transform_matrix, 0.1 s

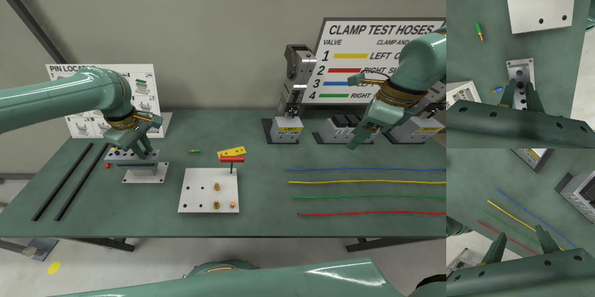R 402 -404 201, 0 -1 -100, 69 -72 0, 61. L 461 209 136, 0 1 -100, -90 43 0, 22. Base. Camera 149 -7 503, 63 -6 -77, -9 -100 0
right matrix: 0.721 0.693 -0.003 0.402 0.693 -0.721 -0.007 -0.404 -0.007 0.003 -1.000 0.201; gripper: 0.061
left matrix: -0.433 -0.901 0.001 0.461 -0.901 0.433 0.009 0.209 -0.008 0.003 -1.000 0.136; gripper: 0.022
base: 0.000 0.000 0.000

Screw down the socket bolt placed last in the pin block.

right matrix: 0.722 0.692 -0.001 0.401 0.692 -0.722 -0.006 -0.404 -0.005 0.003 -1.000 0.201
left matrix: 0.075 -0.997 0.004 0.460 -0.997 -0.075 0.010 0.208 -0.009 -0.005 -1.000 0.136
